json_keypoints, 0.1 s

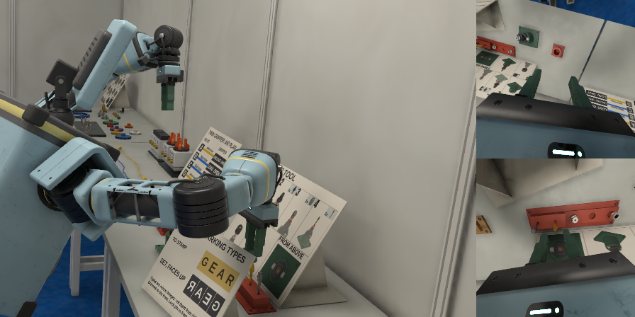R 439 -428 127, 0 0 -100, 18 98 0, 30. L 500 88 391, -5 -16 -99, 31 94 -17, 55. Camera -438 -1363 634, 63 74 -22, 77 -63 9
{"right": {"points": [438.7, -428.3, 247.2, 434.2, -452.6, 127.2, 443.0, -403.6, 127.2]}, "left": {"points": [505.5, 106.9, 509.5, 511.1, 123.1, 384.9, 488.1, 52.9, 397.3]}}

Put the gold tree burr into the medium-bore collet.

{"right": {"points": [438.8, -429.9, 234.0, 434.6, -454.3, 114.0, 443.4, -405.3, 114.1]}, "left": {"points": [505.4, 106.8, 509.7, 511.1, 123.0, 385.2, 488.0, 52.8, 397.5]}}
